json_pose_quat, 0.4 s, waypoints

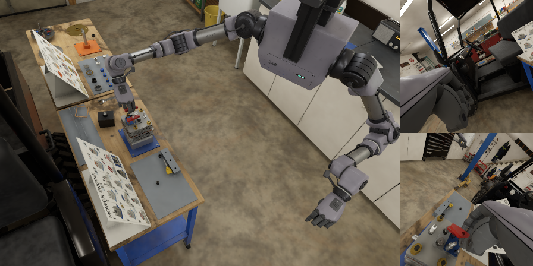R 424 -571 248, 1 0 -100, 43 90 1, 13, tips 15 33 124, 22 61 125, 5 60 125, -12 43 56, -28 41 51. L 435 359 280, 32 -14 -94, -94 9 -34, 0, tips 21 -44 80, 20 -47 125, 5 -44 74, -11 -40 66, -27 -37 60. Base. Camera 1036 167 1256, -55 -30 -78, -57 81 9
{"right": {"position": [0.424, -0.571, 0.248], "rotation": [0.005, 0.222, 0.975, 0.002], "gripper": 0.013, "thumb": [0.015, 0.033, 0.124], "index": [0.022, 0.061, 0.125], "middle": [0.005, 0.060, 0.125], "ring": [-0.012, 0.043, 0.056], "little": [-0.028, 0.041, 0.051]}, "left": {"position": [0.435, 0.359, 0.280], "rotation": [0.075, -0.653, 0.736, -0.163], "gripper": 0.000, "thumb": [0.021, -0.044, 0.080], "index": [0.020, -0.047, 0.125], "middle": [0.005, -0.044, 0.074], "ring": [-0.011, -0.040, 0.066], "little": [-0.027, -0.037, 0.060]}, "base": [0.000, 0.000, 0.000]}

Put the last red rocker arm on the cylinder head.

{"right": {"position": [0.420, -0.582, 0.236], "rotation": [0.004, 0.189, 0.982, 0.003], "gripper": 0.000, "thumb": [0.016, 0.041, 0.122], "index": [0.022, 0.057, 0.124], "middle": [0.005, 0.054, 0.123]}, "left": {"position": [0.436, 0.359, 0.280], "thumb": [0.021, -0.045, 0.081], "index": [0.021, -0.047, 0.125]}}
